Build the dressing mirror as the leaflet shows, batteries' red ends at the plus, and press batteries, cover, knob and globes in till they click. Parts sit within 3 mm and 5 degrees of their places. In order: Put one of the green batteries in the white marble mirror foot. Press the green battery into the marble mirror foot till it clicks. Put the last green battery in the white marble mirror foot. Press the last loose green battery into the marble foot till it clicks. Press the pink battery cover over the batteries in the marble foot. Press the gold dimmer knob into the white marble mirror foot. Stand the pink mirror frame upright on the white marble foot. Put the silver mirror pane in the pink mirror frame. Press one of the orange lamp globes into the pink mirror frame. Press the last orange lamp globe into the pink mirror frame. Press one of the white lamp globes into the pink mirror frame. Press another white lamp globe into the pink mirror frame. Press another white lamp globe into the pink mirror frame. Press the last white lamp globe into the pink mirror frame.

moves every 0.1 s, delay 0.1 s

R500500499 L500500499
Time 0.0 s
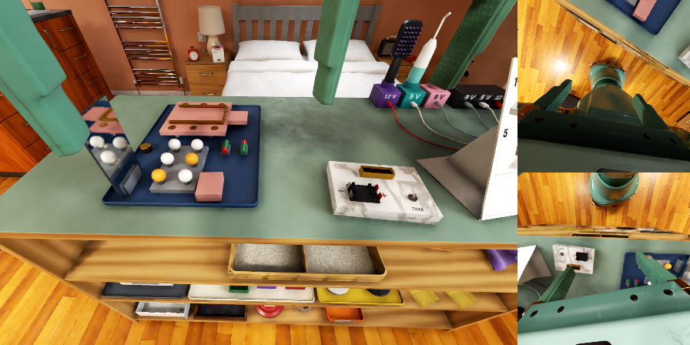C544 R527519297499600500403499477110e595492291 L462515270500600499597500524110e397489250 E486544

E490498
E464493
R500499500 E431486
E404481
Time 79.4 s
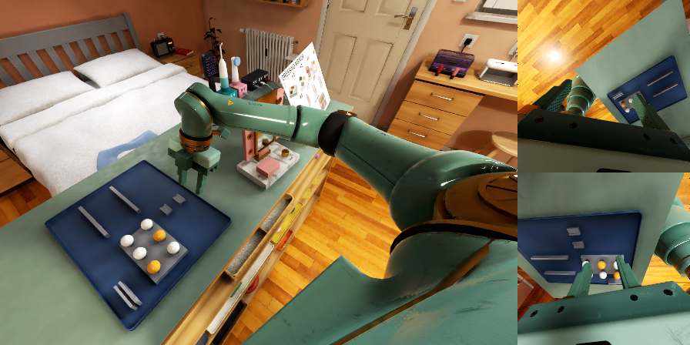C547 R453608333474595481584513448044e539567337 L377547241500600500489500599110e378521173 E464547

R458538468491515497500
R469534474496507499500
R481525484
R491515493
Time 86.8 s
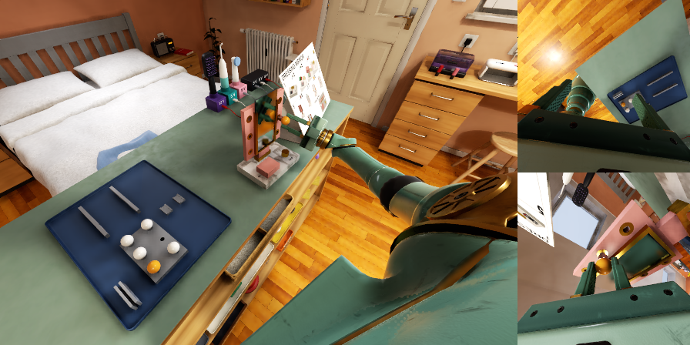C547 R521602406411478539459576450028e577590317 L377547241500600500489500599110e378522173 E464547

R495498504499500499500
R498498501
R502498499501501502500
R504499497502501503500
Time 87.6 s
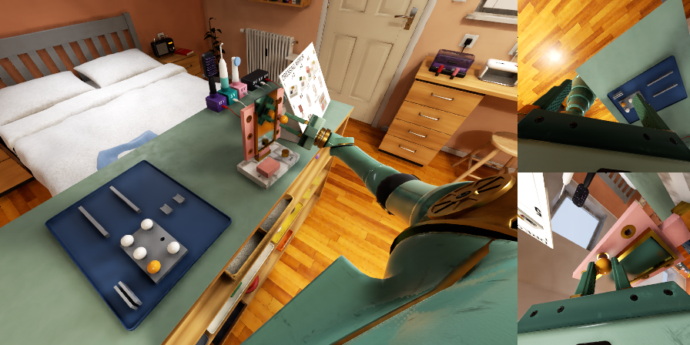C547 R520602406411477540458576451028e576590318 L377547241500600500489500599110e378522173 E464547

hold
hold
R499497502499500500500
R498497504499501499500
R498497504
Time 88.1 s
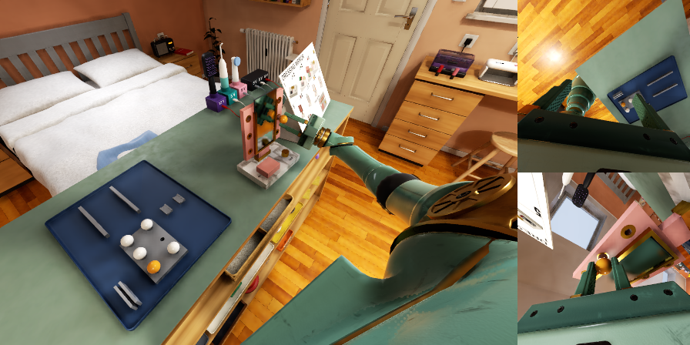C547 R520602406411478540459576450028e576590318 L377547241500600500489500599110e378522173 E464547

hold
hold
R499498502
hold
R499498502
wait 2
R503498499502502502500
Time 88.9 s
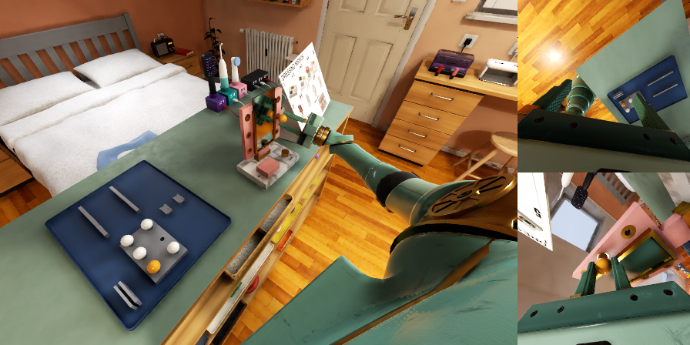C547 R519601407411480540460576449028e576589319 L377547241500600500489500599110e378522173 E464547

R506499497502502503500
R506499497502501503500
hold
hold
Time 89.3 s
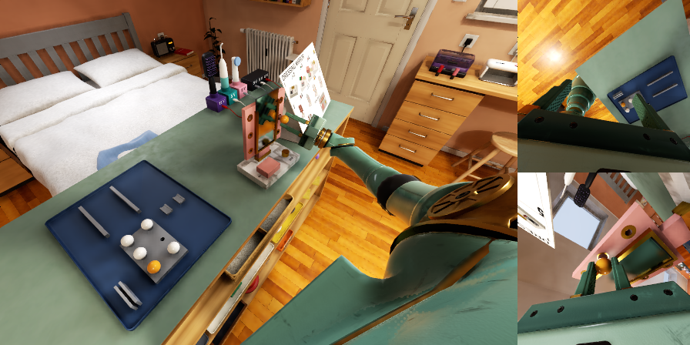C547 R521602406412477540457576451028e576590317 L377547241500600500489500599110e378522173 E464547

hold
hold
R500498501499501500500
R499498503
R499498503498501500500
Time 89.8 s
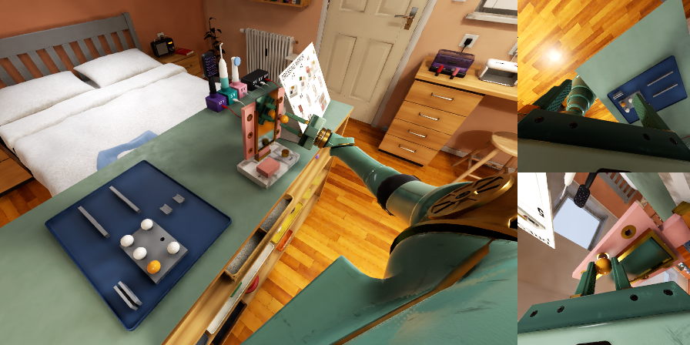C547 R521602407412477541458576451028e576590317 L377547241500600500489500599110e378522173 E464547

R498498502
R499498501499501500500
hold
hold
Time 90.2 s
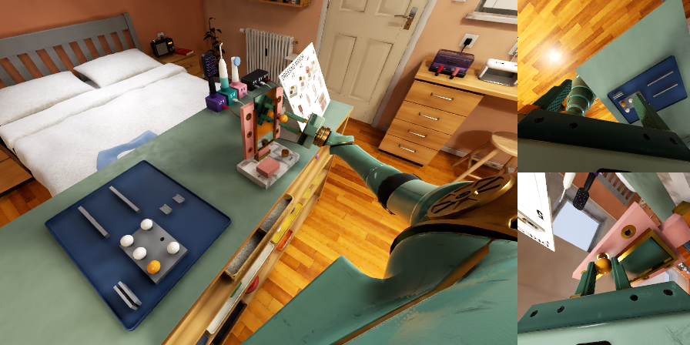C547 R520601407411480541459575449028e576590318 L377547241500600500489500599110e378522173 E464547

hold
R499499501
hold
R499499501501501501500
R499499501
hold
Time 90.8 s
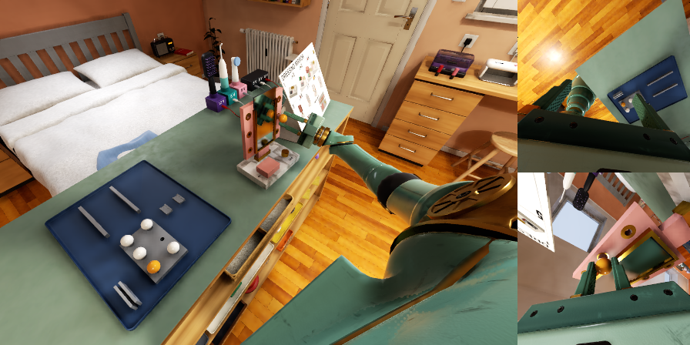C547 R520601408411480541459575449028e576590318 L377547241500600500489500599110e378522173 E464547

hold
R503499498502501502500
R506499495503501503500
R505499495
R503498497
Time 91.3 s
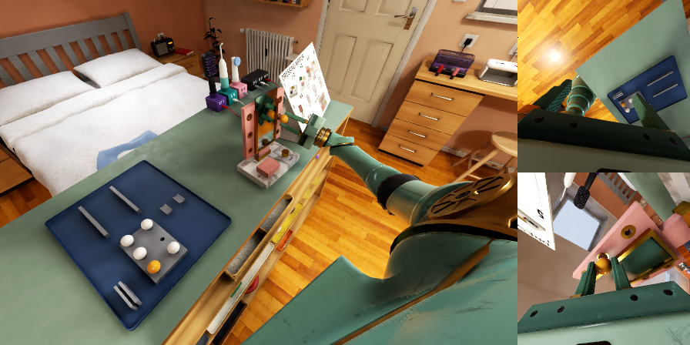C547 R521602407412477541457575450028e576590317 L377547241500600500489500599110e378522173 E464547

hold
hold
hold
R506498497
R510498493
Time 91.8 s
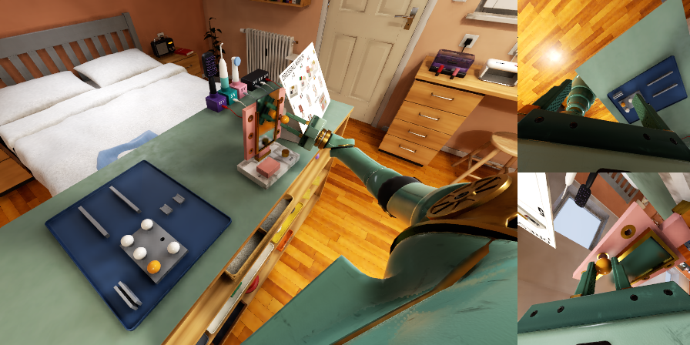C547 R521602406412476541456576451028e577591316 L377547241500600500489500599110e378522173 E464547

R512498492
R510499492
R506501494
R503501496
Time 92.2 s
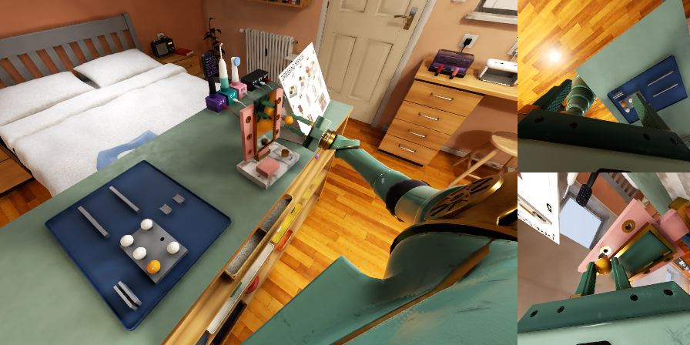C547 R525601404412476541456575451028e580591314 L377547241500600500489500599110e378522173 E464547

hold
hold
hold
hold
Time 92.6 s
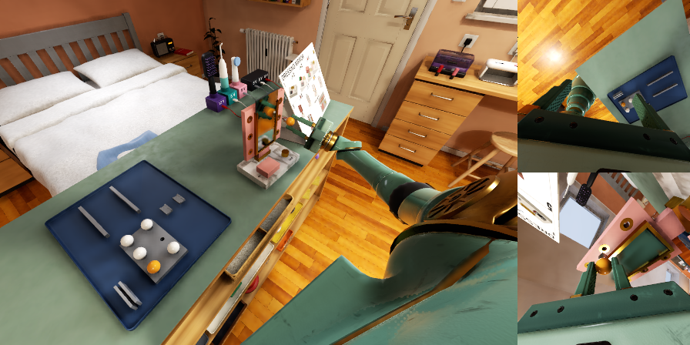C547 R526601403412476541456575451028e581592313 L377547241500600500489500599110e378522173 E464547

hold
hold
hold
hold
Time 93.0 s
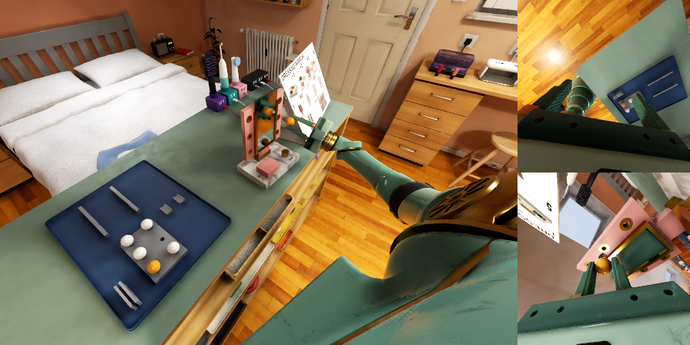C547 R526601403412476541456575451028e581592313 L377547241500600500489500599110e378522173 E464547

R495500502500500499500
R491501504499501498500
R488501507499501497500
R489499508499500497500
R490499509499500498500
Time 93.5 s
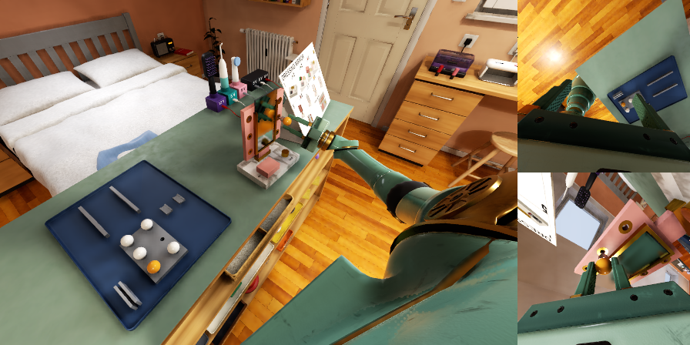C547 R522602404412479542458576451028e580591314 L377547241500600500489500599110e378522173 E464547

R492499508499500499500
R495500505499500499500
hold
hold
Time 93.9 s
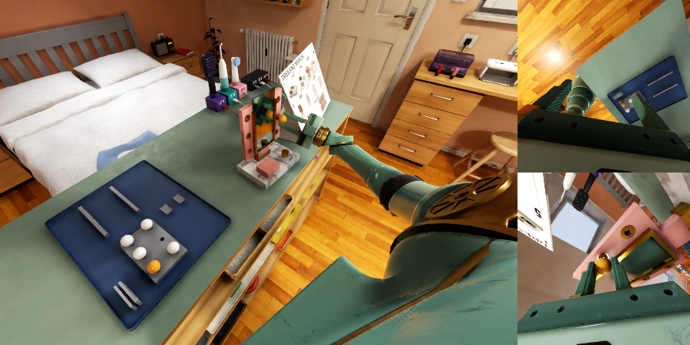C547 R519602407411481542460576449028e577590317 L377547241500600500489500599110e378522173 E464547

hold
R502500499501501502500
R505500497502501503500
R505500497
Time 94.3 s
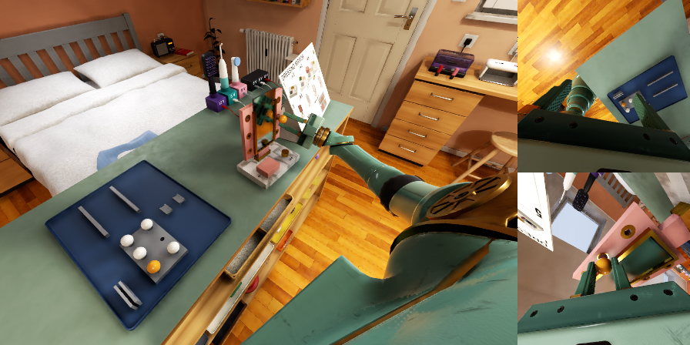C547 R519602407411481542460576449028e577590317 L377547241500600500489500599110e378522173 E464547

R503499498501500501500
hold
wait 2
R498499502499500499500
R496498503498501498500
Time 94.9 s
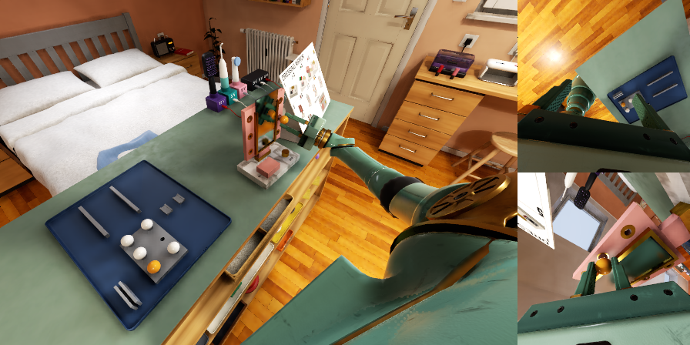C547 R521602406412478542458576451028e577591316 L377547241500600500489500599110e378522173 E464547

R497499503
R499499501
hold
hold
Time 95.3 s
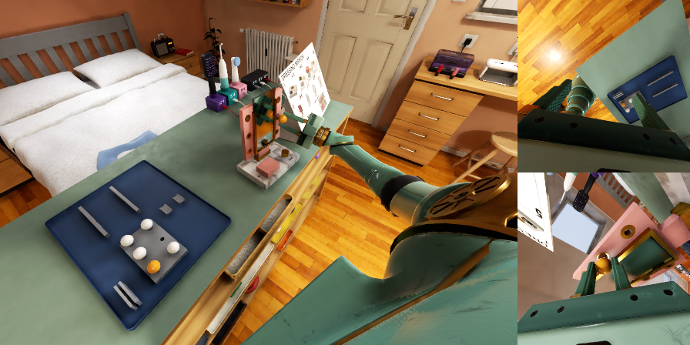C547 R519602407411482542460576449028e578590317 L377547241500600500489500599110e378522173 E464547

R499499501
R498500501
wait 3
R502500499501501501500
R505500497502501502500
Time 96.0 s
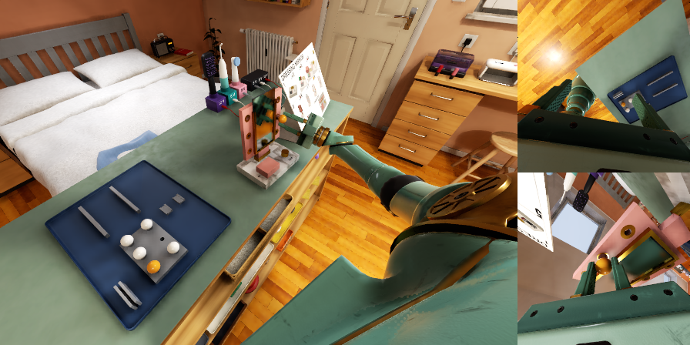C547 R519602407411481542460576449028e577590317 L377547241500600500489500599110e378522173 E464547

R504499497502500502500
hold
R501499500
hold
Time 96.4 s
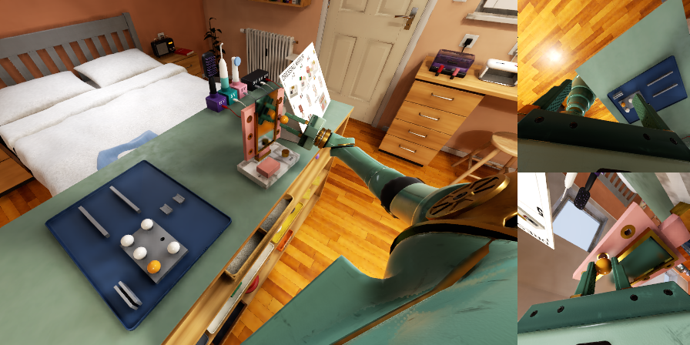C547 R521602406412479542458576451028e578591316 L377547241500600500489500599110e378522173 E464547

hold
R501499500500501500514
hold
R501500499500500500500
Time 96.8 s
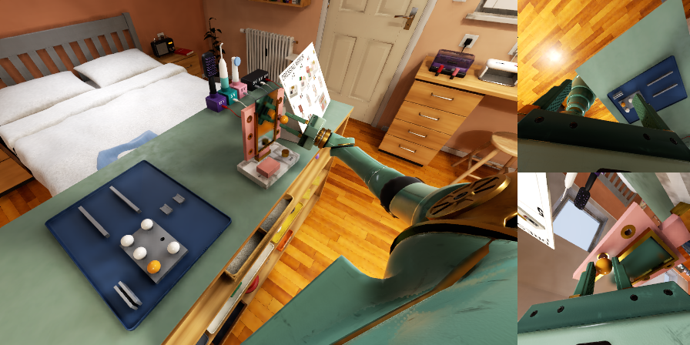C547 R521602406412479542458576451043e578591316 L377547241500600500489500599110e378522173 E464547

hold
R501500498
R507502494
R513503488
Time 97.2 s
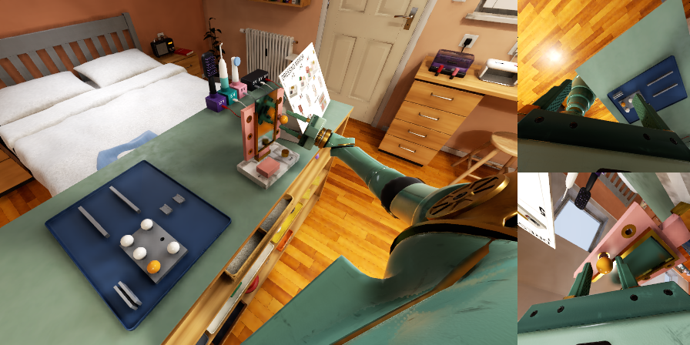C547 R521602406412479542458576451042e578591316 L377547241500600500489500599110e378522173 E464547

R515503481
R510504473500499500500
R491506460499497496500
R471508449497494492500
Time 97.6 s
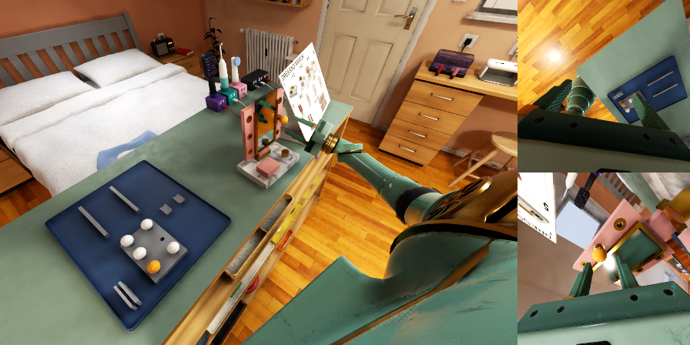C547 R526603399412479542458576451042e585593309 L377547241500600500489500599110e378522173 E464547

R456510443495489485500
R449511442493484479500
R447511444491481475500e524462520
R448512446490480474505
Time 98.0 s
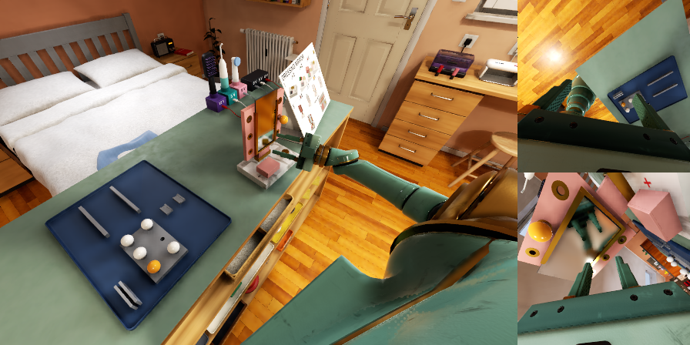C547 R510607377405500530481579441042e597589301 L377547241500600500489500599110e378522173 E464547

R450513447490481473500
R454514449491482473497e486464542
R456513451491482474500e472483536
R454511452491482474500e459496535
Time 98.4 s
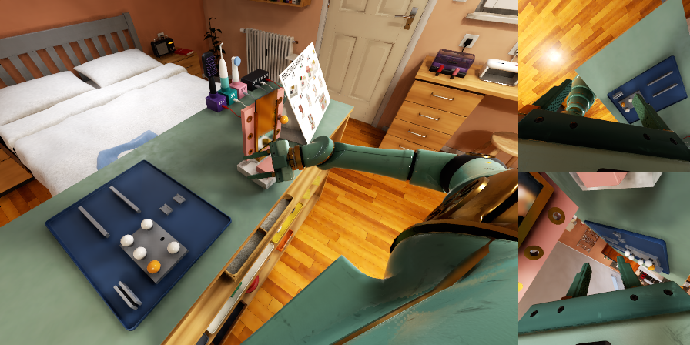C547 R489612355407537502526568432044e598573316 L377547241500600500489500599110e378521173 E464547

R453510453491482472500
R453510453492482471500
R454508450492482471500
R456507448492482472500
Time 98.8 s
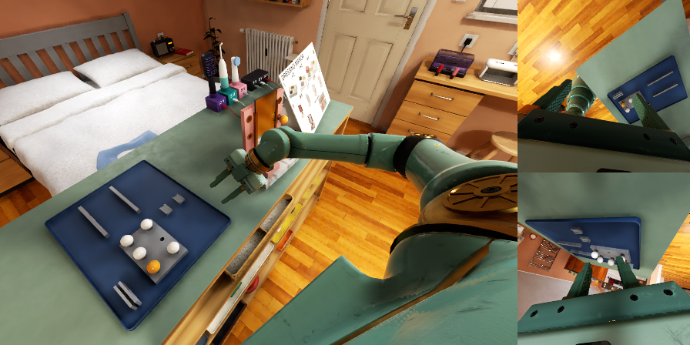C547 R469617335430566474564542436044e577573330 L377547241500600500489500599110e378521173 E464547

R457506448492483474500
R457507450493485478500
R457511453495490484500
R459515457498494491500
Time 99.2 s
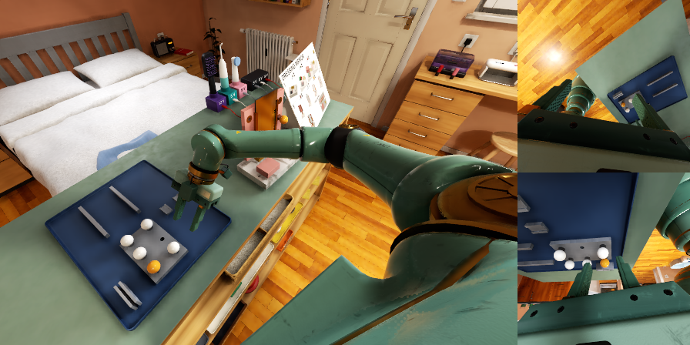C547 R451620314466581452587508452044e542572336 L377547241500600500489500599110e378521173 E464547

R470516468499497496500
R483513479
R493509490
R497505495
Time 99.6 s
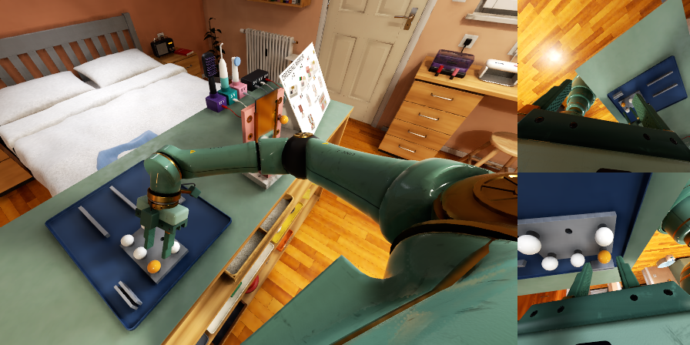C547 R439625301477583449590498457044e523574330 L377547241500600500489500599110e378521173 E464547

hold
R500500499
hold
hold
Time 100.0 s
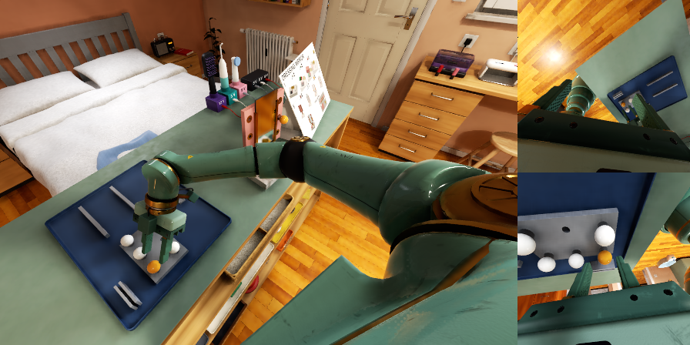C547 R437627299477583449590499457044e522575329 L377547241500600500489500599110e378521173 E464547

hold
R499505495
R498511491
R498514490
R498513491
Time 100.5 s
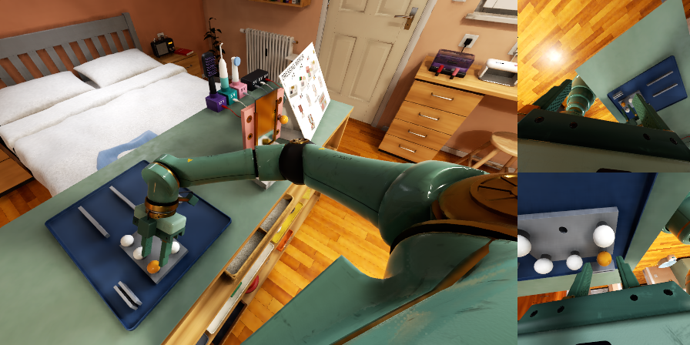C547 R437629297477583449590499457044e522576328 L377547241500600500489500599110e378522173 E464547

R498511493501501500500
R498509494
hold
hold
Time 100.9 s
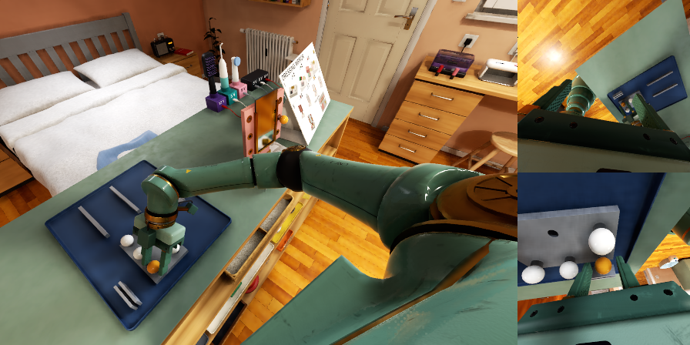C547 R436634294476583449590499456044e520579326 L377547241500600500489500599110e378521173 E464547

hold
R500500500500500500460
R500500500500500500460
R501499499500500500471
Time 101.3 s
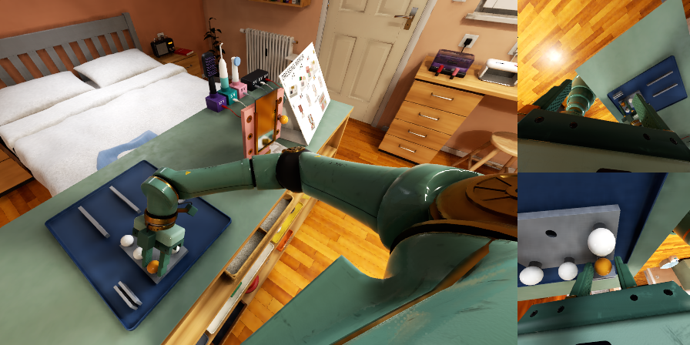C547 R435635294476583450590499456029e520579326 L377547241500600500489500599110e378521173 E464547

hold
hold
hold
R501490500
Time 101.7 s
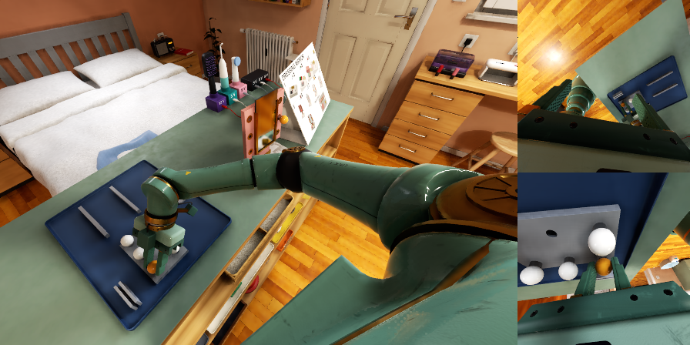C547 R436635294476583450590499456028e520579326 L377547241500600500489500599110e378522173 E464547

R503480500
R515472502500499500500
R529471506500498501500
R544474515501494504500
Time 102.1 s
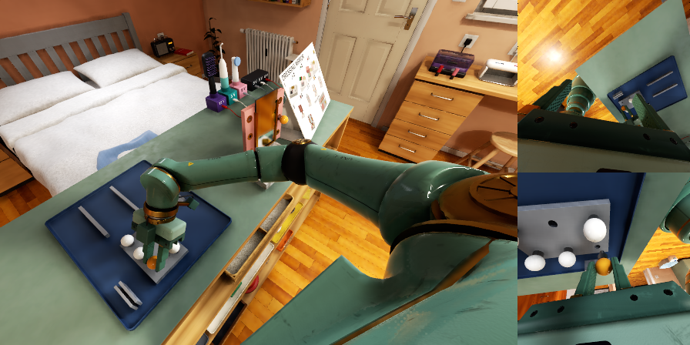C547 R438628294476583450590499456028e523576329 L377547241500600500489500599110e378522173 E464547

R555479524502490506500
R560484533503487507500
R561486540503486508500
R556490544504488511500
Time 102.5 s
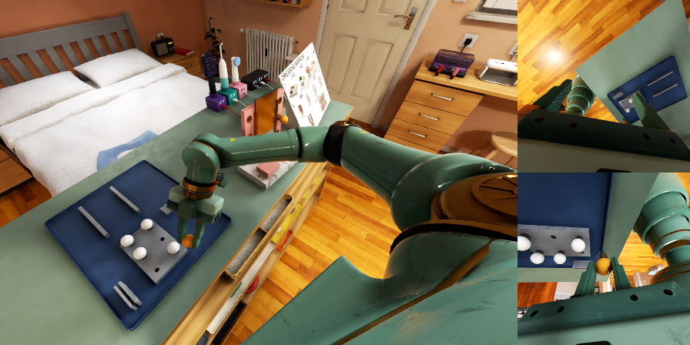C547 R462618305475583450595510470028e544571336 L377547241500600500489500599110e378522173 E464547

R550492545505492517500
R541493544506499528500
R533491543507507537500
R528489544509513542500
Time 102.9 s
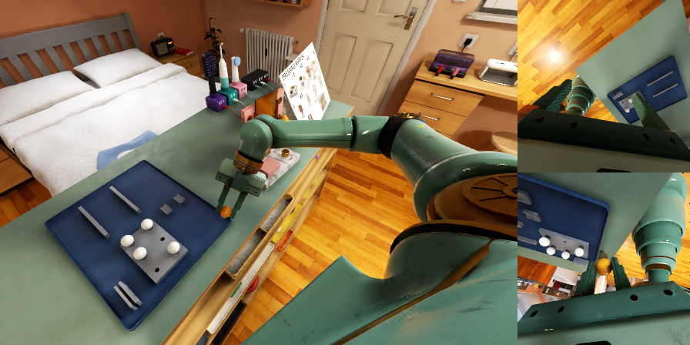C547 R479615321460578452592534479028e572565335 L377547241500600500489500599110e378522173 E464547

R525486546510516542500
R523485547510518541500
R522485549510520539500
R522485551507523538500
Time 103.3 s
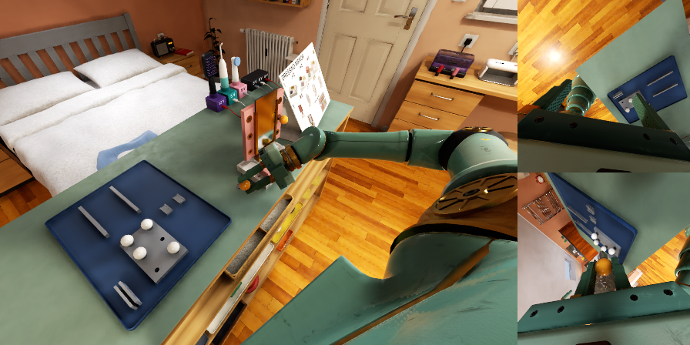C547 R490610339415545473552581472028e597564322 L377547241500600500489500599110e378522173 E464547

R523484553504525539500
R524486557502523535500
R521488558502520529500
R510491546501512518500
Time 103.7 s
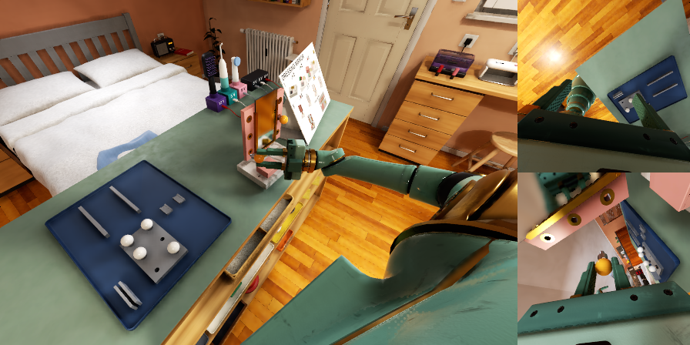C547 R500604363401493508491596472028e599580309 L377547241500600500489500599110e378522173 E464547

R500495530500506508500
R497497515
R498499505
R499500501
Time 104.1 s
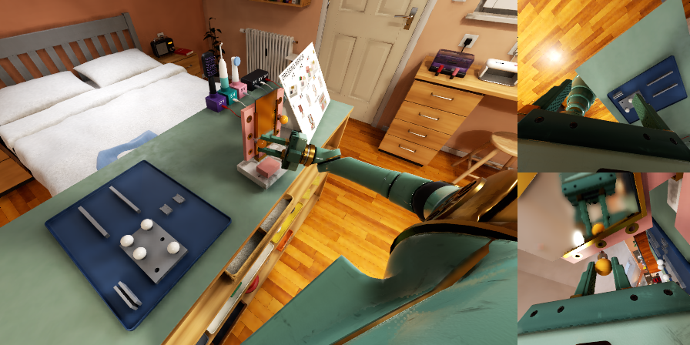C547 R501602374403481516478594474028e591588310 L377547241500600500489500599110e378521173 E464547

hold
hold
hold
hold
R497499503
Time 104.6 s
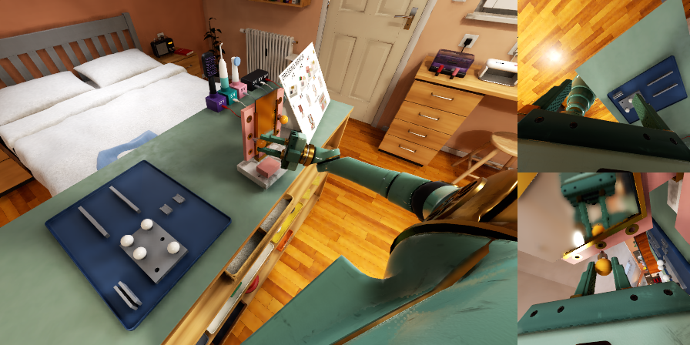C547 R500602375403481516478594474028e590588310 L377547241500600500489500599110e378522173 E464547

R493499507
R490500509499500499500
R490500509
R491499508499500499500
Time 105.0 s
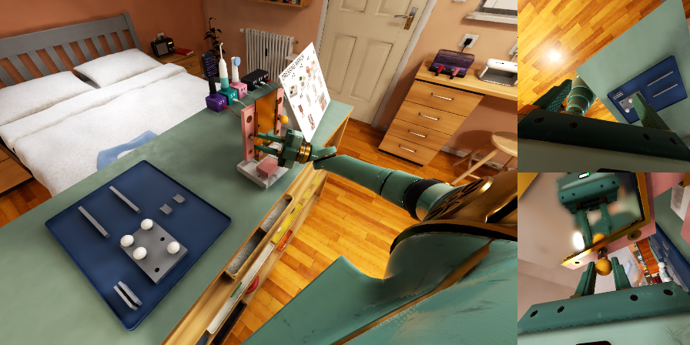C547 R497602377403482516478594473028e588588312 L377547241500600500489500599110e378521173 E464547

R492499508499500499500
R495500505
hold
R502500498501501500500
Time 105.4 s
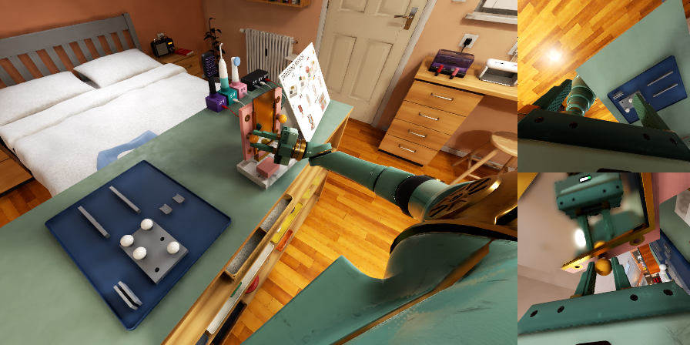C547 R495602380403483515479594472028e584588315 L377547241500600500489500599110e378522173 E464547

R505501496502501501500
hold
R503500498
R501500499500500500500
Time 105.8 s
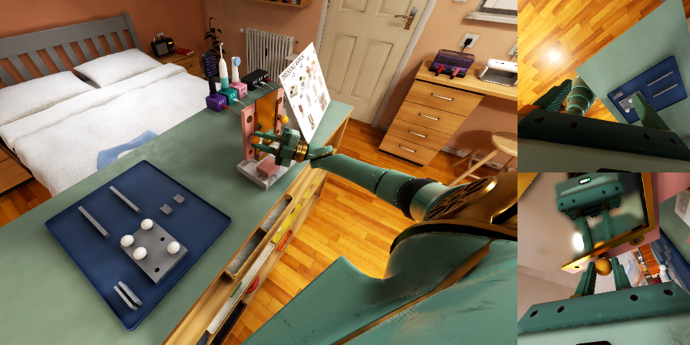C547 R496602379403481516478594474028e585589313 L377547241500600500489500599110e378522173 E464547

hold
hold
R501500500500500500514
hold
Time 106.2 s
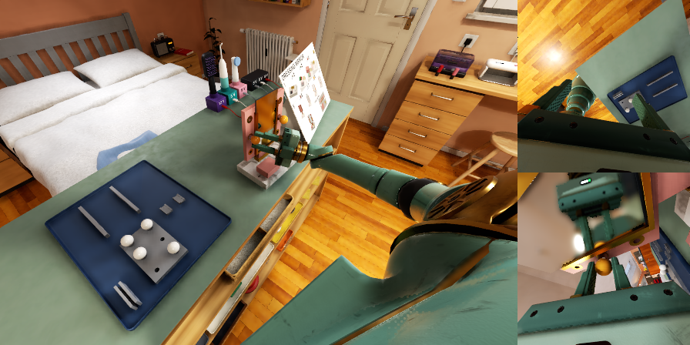C547 R496602379403481516477594474028e585589313 L377547241500600500489500599110e378522173 E464547

hold
hold
R501499499
R508500496
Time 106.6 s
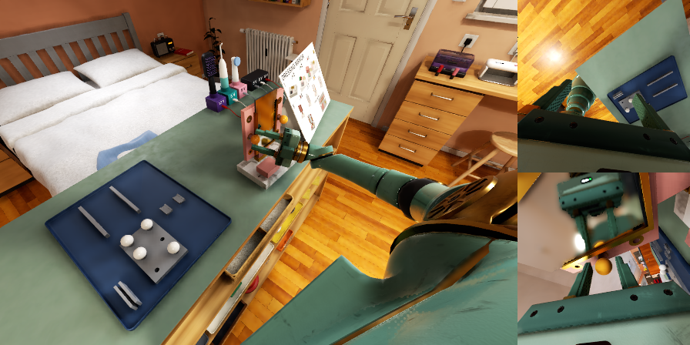C547 R496602379403481516477594474042e585589313 L377547241500600500489500599110e378522173 E464547

R515502493
R520503488
R517505483499499499500
R500508471497495495500
